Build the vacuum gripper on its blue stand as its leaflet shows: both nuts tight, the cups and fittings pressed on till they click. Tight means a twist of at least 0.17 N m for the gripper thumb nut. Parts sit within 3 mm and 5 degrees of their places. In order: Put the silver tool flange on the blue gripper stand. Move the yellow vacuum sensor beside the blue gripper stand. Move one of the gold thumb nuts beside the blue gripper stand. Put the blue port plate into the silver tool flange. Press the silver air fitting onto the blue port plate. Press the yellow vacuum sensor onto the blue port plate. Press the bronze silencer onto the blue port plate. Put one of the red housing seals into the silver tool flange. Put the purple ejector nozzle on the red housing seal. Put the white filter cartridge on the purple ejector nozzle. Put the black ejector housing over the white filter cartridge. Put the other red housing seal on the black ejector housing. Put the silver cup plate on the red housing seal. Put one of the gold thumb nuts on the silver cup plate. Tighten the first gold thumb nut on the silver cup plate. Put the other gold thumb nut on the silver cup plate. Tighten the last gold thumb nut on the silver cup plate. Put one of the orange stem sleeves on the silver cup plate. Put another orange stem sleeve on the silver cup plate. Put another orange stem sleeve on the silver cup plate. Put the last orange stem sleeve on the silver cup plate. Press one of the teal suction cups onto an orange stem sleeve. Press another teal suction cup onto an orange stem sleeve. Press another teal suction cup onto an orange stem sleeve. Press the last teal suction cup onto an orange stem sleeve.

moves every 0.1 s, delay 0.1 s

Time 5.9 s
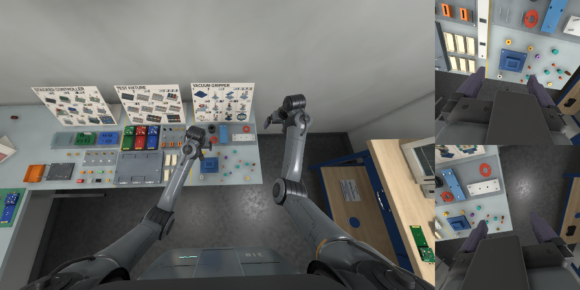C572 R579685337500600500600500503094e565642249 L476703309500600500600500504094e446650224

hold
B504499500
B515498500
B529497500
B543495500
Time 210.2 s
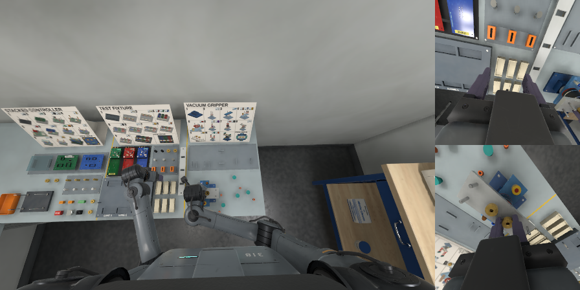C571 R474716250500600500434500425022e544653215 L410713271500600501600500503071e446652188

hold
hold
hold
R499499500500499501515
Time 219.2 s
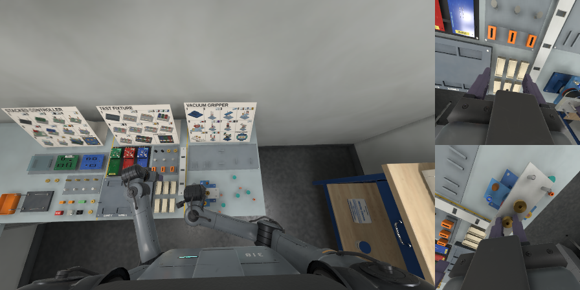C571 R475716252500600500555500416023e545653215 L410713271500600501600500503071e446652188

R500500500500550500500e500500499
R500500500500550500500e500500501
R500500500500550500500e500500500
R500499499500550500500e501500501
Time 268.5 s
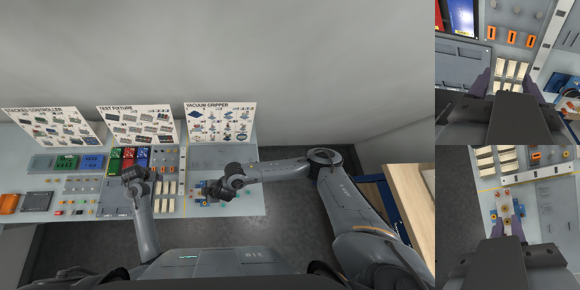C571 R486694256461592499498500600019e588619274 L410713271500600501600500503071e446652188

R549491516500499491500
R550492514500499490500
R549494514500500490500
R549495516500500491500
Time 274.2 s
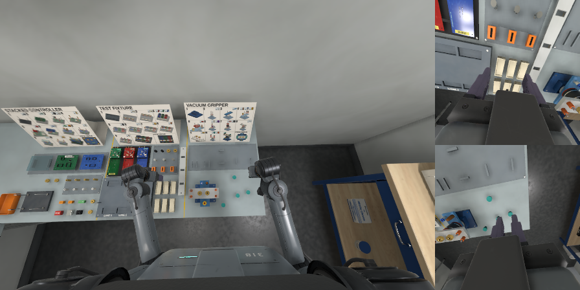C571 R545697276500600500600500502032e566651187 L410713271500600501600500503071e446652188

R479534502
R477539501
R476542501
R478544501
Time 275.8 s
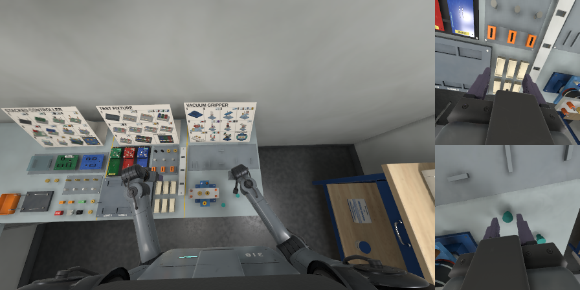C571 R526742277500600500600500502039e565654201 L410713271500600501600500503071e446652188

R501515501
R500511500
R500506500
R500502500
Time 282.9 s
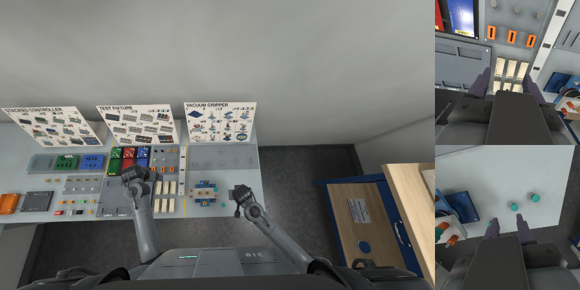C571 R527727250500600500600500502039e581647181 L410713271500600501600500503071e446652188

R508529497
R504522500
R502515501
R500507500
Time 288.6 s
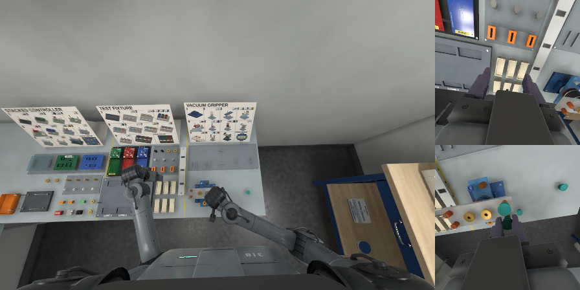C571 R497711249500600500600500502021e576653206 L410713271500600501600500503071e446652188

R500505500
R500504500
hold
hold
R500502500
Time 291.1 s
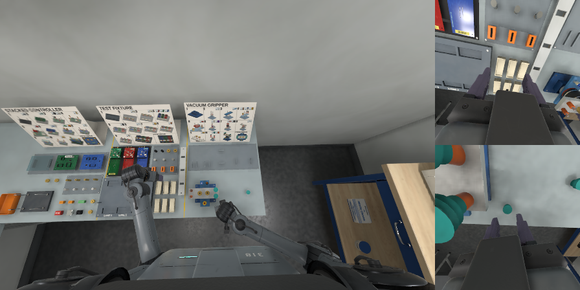C571 R507736233500600500596500527038e583650196 L410713271500600501600500503071e446652188

R501515501
R500507501
hold
hold
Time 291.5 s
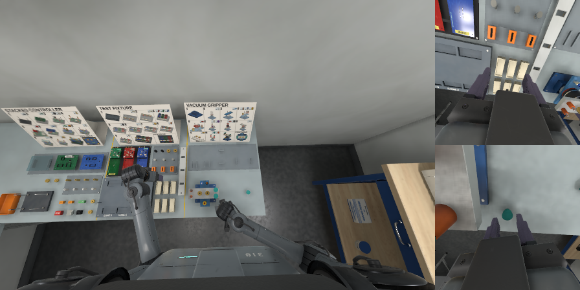C571 R508741234500600500596500528038e582650195 L410713271500600501600500503071e446652188

R500507500
R500514500
R501515501
R501511502
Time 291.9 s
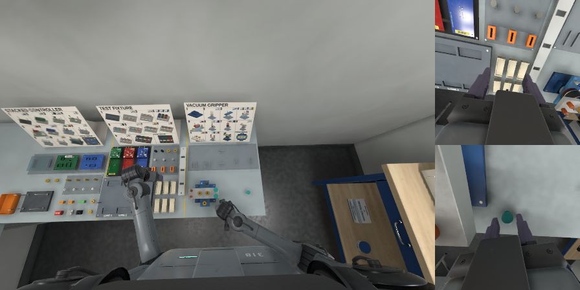C571 R508746234500600500596500528038e580651196 L410713271500600501600500503071e446652188

R501506501
hold
hold
R500500500500500500473
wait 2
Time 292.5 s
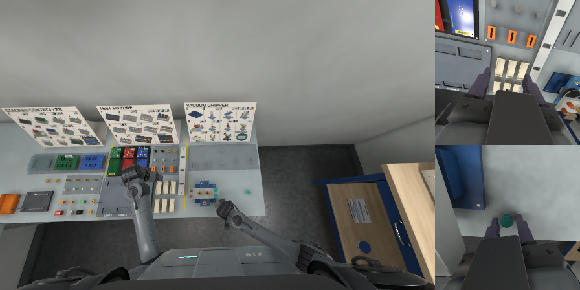C571 R508747234500600500596500528038e579651196 L410713271500600501600500503071e446652188

hold
hold
hold
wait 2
R500492500
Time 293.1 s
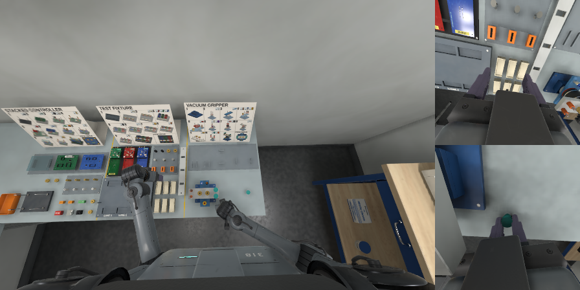C571 R508747234500600500596500528021e579651196 L410713271500600501600500503071e446652188

R501483500
R501476499
R501471499
R500470497500502500500
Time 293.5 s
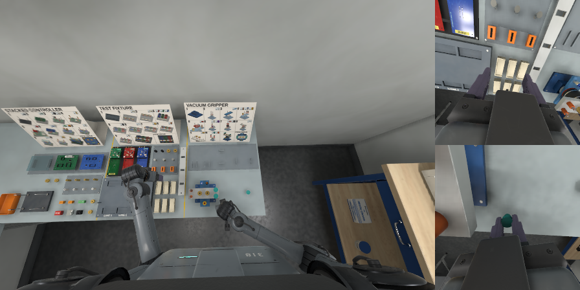C571 R508738234500600500596500528021e584650195 L410713271500600501600500503071e446652188

R497470496500503500500
R485467501500505500500
R472464506500506500500
R462466510500506500500
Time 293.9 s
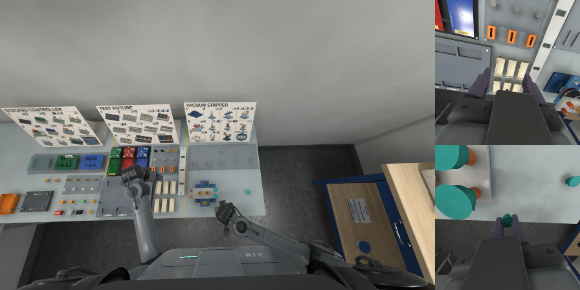C571 R504724233500600500597500522021e584651201 L410713271500600501600500503071e446652188

R458470512500506500500
R456473514499506500500
R456475514499506500500
R456478514500506500500
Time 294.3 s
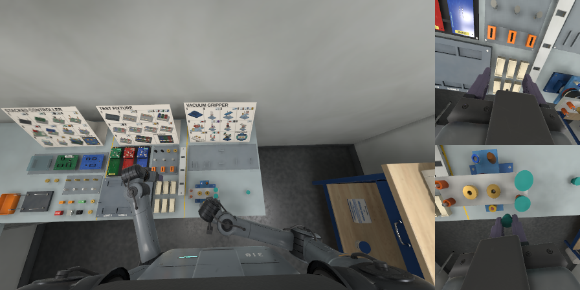C571 R486711239500600500599500513021e568654211 L410713271500600501600500503071e446652188

R457481514500506500500
R462485513500505500500
R468490510500504500500
R477499507500503500500
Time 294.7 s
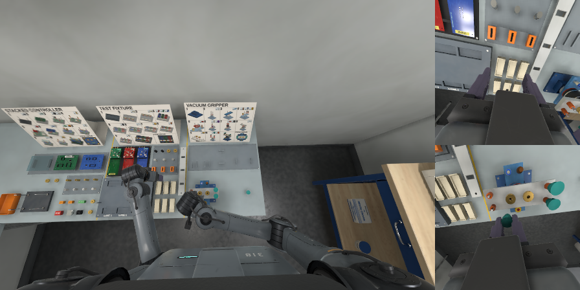C571 R466703245500600500600500504021e551654218 L410713271500600501600500503071e446652188

R486507504
R494510502
R498509501
R499506500
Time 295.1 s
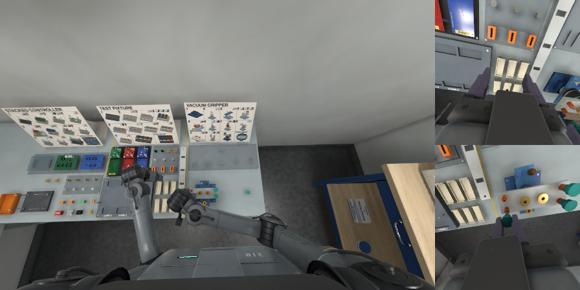C571 R463706246500600500600500503021e547653218 L410713271500600501600500503071e446652188

hold
hold
hold
R501501501500501500500
R501503501
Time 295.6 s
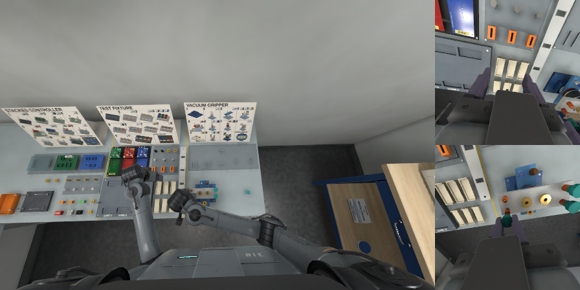C571 R462707246500600500600500503021e547653217 L410713271500600501600500503071e446652188

R501504500
R500504500
R500504500
R499503500
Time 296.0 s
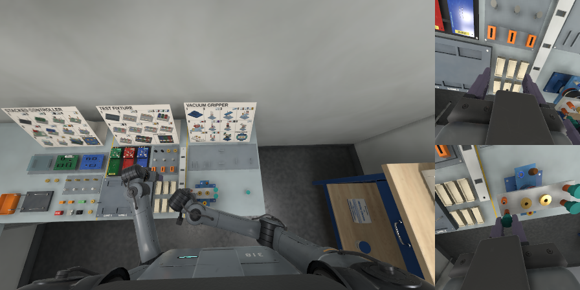C571 R463709247500600500600500502021e547653217 L410713271500600501600500503071e446652188

hold
hold
hold
R501503500
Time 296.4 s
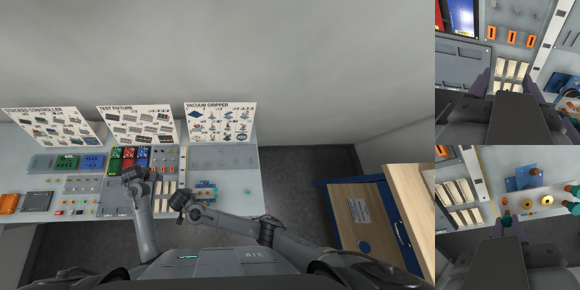C571 R462709247500600500600500502021e547653217 L410713271500600501600500503071e446652188

R501505499
R501506499
R501505500
hold
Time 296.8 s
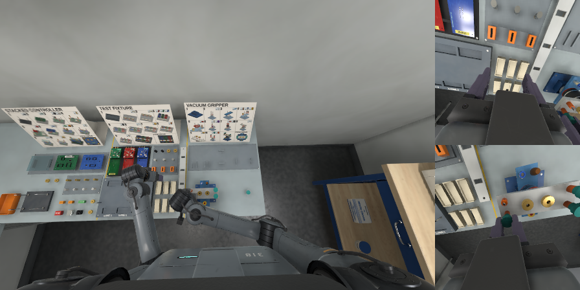C571 R462711246499600500600501502021e547653216 L409713271500600501600500503071e446652188

hold
R502501500
R502500500500500499515
hold
hold
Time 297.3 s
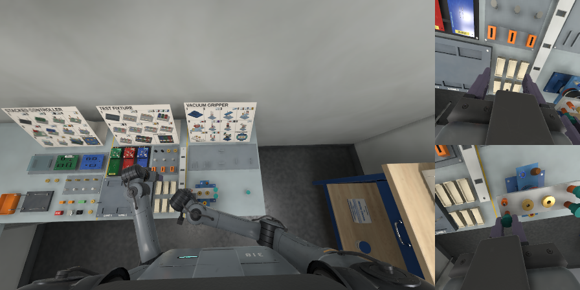C571 R463711246499600500600501502027e547653216 L410713271500600501600500503071e446652188

hold
R499497500
R500491500
R501484501
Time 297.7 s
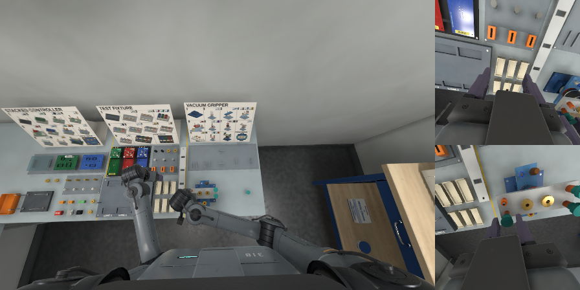C571 R463709246500600500600500502036e547653217 L410713271500600501600500503071e446652188

R505480501
R512480500500500500506
R527485501
R542491503
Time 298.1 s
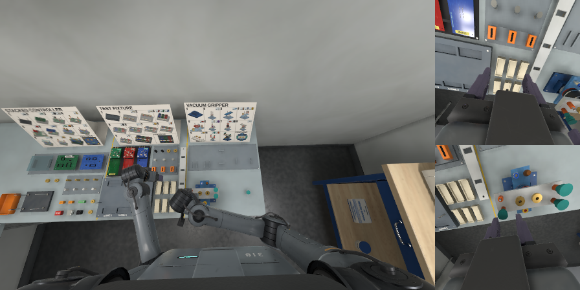C571 R469701247500600500600500502036e554654219 L409713271500600501600500503071e446652188

R550498504
R552503504500500500497
R551506505
R550509505
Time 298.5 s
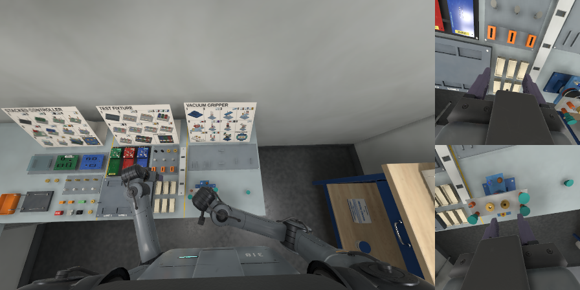C571 R492701249499600500600501502039e573654212 L410713271500600501600500503071e446652188

R550510504
R551511503
R550514504
R548518506
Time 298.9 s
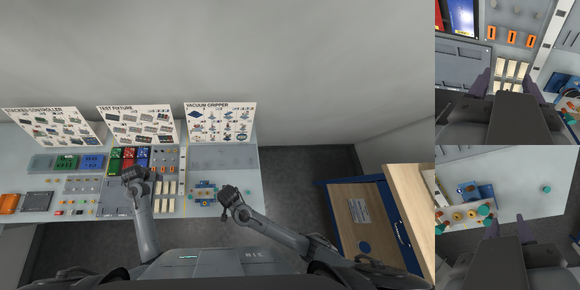C571 R517707251499600500600501502039e586650198 L410713271500600501600500503071e446652188

R547522506
R547525505
R544529505
R540533506
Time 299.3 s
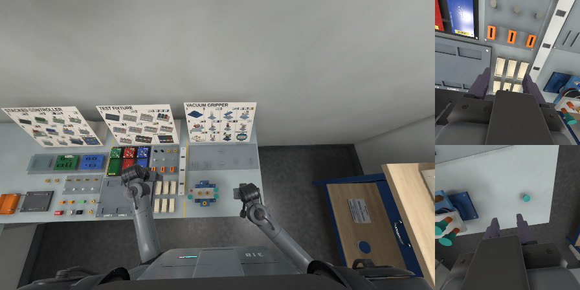C571 R537719253499600500600501502039e580645177 L410713271500600501600500503071e446652188

R533537504
R525539502e474500492
R515535501e485502502
R507529501e490504505
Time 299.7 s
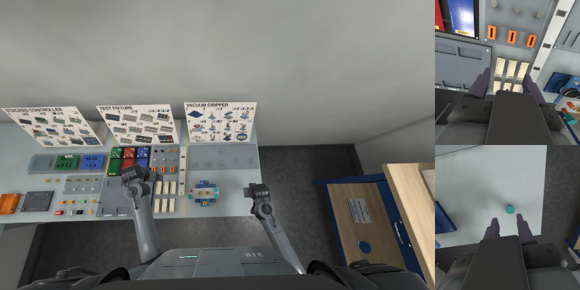C571 R547733254500600500600500502039e568645172 L410713271500600501600500503071e446652188

R501522500e493503505
R500516499
R500508500
hold
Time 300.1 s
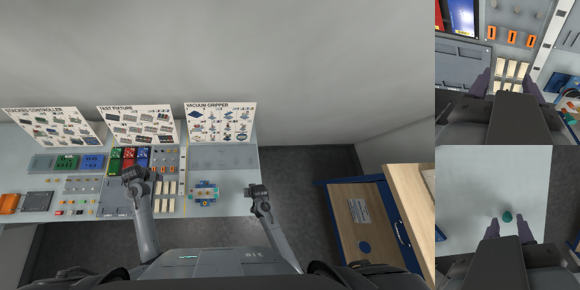C571 R547741254500600500600500502039e566646174 L410713271500600501600500503071e446652188

hold
hold
R500508500
R500515500
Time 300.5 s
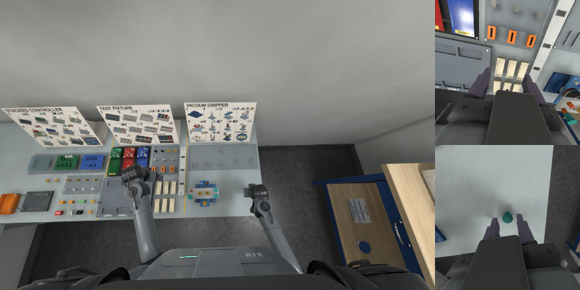C571 R547743254500600500600500502039e565646174 L410713271500600501600500503071e446652188

R499514500
R499511500
hold
hold
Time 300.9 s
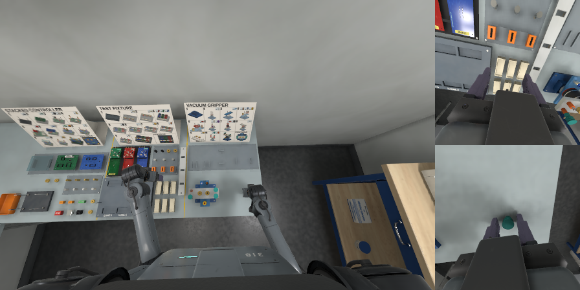C571 R547747254500600500600500502039e564647176 L410713271500600501600500503071e446652188

R500500500500500500473
hold
hold
hold
hold
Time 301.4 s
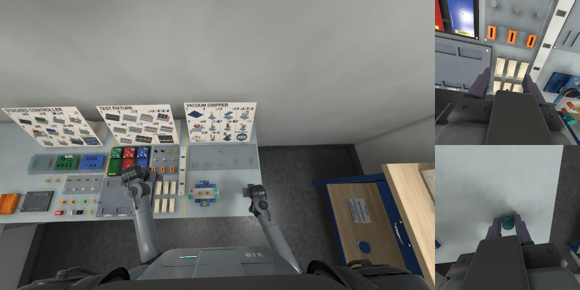C571 R547747254500600500600500502022e564647176 L410713271500600501600500503071e446652188

hold
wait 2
R501493500
R501485500
R500476500
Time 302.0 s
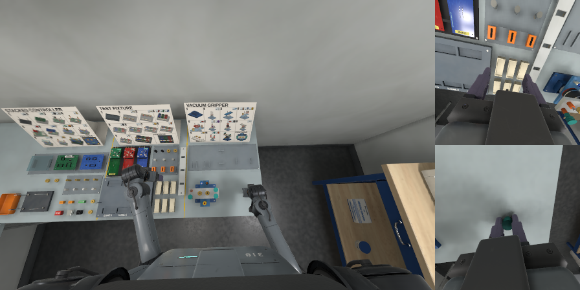C571 R547745254500600500600500502021e565646175 L410713271500600501600500503071e446652188

R496468500
R490460501
R484456502
R476456502
